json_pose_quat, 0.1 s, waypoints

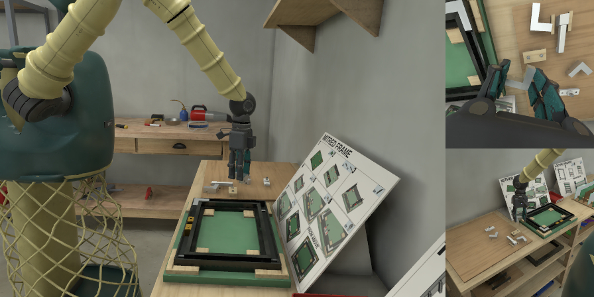R 746 -140 969, 0 0 -100, 31 95 0, 46. Camera 813 -1078 1294, -13 96 -25, 99 14 3
{"arm": {"position": [0.746, -0.140, 0.969], "rotation": [0.003, -0.158, -0.987, -0.001], "gripper": 0.046}}

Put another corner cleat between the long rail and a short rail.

{"arm": {"position": [0.787, -0.200, 0.968], "rotation": [0.001, -0.002, -1.000, 0.000], "gripper": 0.037}}
